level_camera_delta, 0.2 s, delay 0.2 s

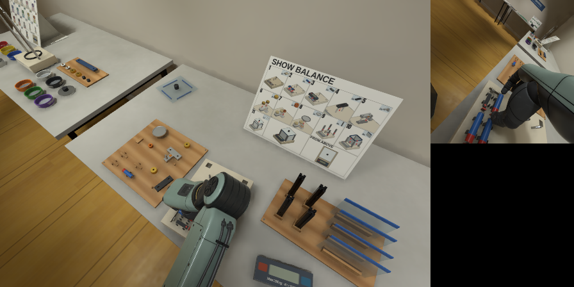R -103 595 203, 0 100 0, -86 0 51, 33, tips 20 21 148, 20 93 150, 8 54 76, -14 52 68. Base. Camera 661, -2 79 61, 100 3 0

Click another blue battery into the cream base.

R501492500500500500507t500494500i500501500m500499505r500498504 B500500500
